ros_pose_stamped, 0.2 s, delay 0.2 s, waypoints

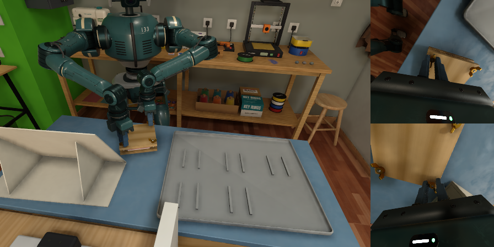R 549 -92 55, 2 -1 -100, 88 48 1, 20. L 438 27 57, 0 1 -100, 100 3 0, 14. Base. Camera 1229 -26 620, -78 21 -59, 25 97 3
right_pose: {position: {x: 0.5493, y: -0.0918, z: 0.0554}, orientation: {x: 0.508, y: 0.861, z: 0.002, w: 0.009}}
right_gripper: {position: 0.0199}
left_pose: {position: {x: 0.4375, y: 0.0270, z: 0.0568}, orientation: {x: -0.696, y: -0.718, z: -0.002, w: 0.003}}
left_gripper: {position: 0.0136}
base: {forward: 0.0000, left: 0.0000, turn_left: 0.000}

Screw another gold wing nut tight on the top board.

right_pose: {position: {x: 0.5516, y: -0.0973, z: 0.0563}, orientation: {x: 0.510, y: 0.860, z: 0.005, w: 0.007}}
right_gripper: {position: 0.0204}
left_pose: {position: {x: 0.4376, y: 0.0268, z: 0.0571}, orientation: {x: -0.699, y: -0.715, z: -0.002, w: 0.002}}
left_gripper: {position: 0.0195}
base: {forward: -0.0003, left: -0.0006, turn_left: -0.001}
